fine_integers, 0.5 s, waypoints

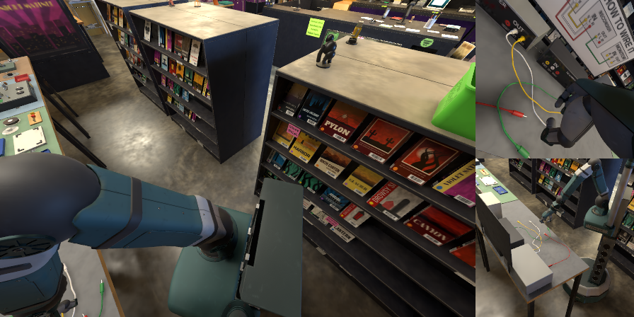R 440 299 109, 10 -9 -99, 67 74 0, 14, tips 17 26 106, 17 68 108, 6 43 74. Base. Head -75 52. Camera -39 100 750, 16 -60 -78, -96 -27 0
44048,29892,10928,10887,28076,-695,1440,1739,2604,10619,1714,6776,10765,573,4313,7363,0,0,0,-13020,8989

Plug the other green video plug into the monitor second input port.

43934,29971,10970,10882,28065,-694,1464,1732,2541,10665,1679,6816,10773,567,4325,7387,-1568,87,-1083,-12990,8990
